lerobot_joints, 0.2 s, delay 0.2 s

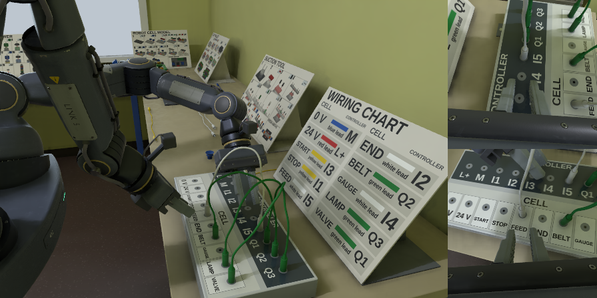R joints -13 39 3 134 29 -33 -39, 440 -82 864, 62 19 -76, 29 -96 0, 22. L joints 16 83 63 69 -56 53 -49, 585 -80 855, 2 -64 -77, -100 -2 0, 22. Torso joints 505. Base. Camera 369 -657 1267, 24 87 -42, 96 -27 0
{"right_j1.pos": -13.0, "right_j2.pos": 38.7, "right_j3.pos": 2.6, "right_j4.pos": 134.4, "right_j5.pos": 28.9, "right_j6.pos": -32.9, "right_j7.pos": -39.2, "right_grip.pos": 20, "left_j1.pos": 16.0, "left_j2.pos": 82.7, "left_j3.pos": 62.8, "left_j4.pos": 68.5, "left_j5.pos": -56.4, "left_j6.pos": 53.4, "left_j7.pos": -49.5, "left_grip.pos": 20, "t1.pos": 504.7, "forward.pos": 0.0, "left.pos": 0.0, "turn_left.pos": 0.0}

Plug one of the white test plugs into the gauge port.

{"right_j1.pos": -20.0, "right_j2.pos": 27.3, "right_j3.pos": -0.9, "right_j4.pos": 138.7, "right_j5.pos": 38.4, "right_j6.pos": -26.6, "right_j7.pos": -45.0, "right_grip.pos": 23, "left_j1.pos": 21.5, "left_j2.pos": 76.3, "left_j3.pos": 66.4, "left_j4.pos": 72.3, "left_j5.pos": -53.4, "left_j6.pos": 58.7, "left_j7.pos": -50.8, "left_grip.pos": 23, "t1.pos": 502.1, "forward.pos": 0.0, "left.pos": -0.2, "turn_left.pos": 0.0}
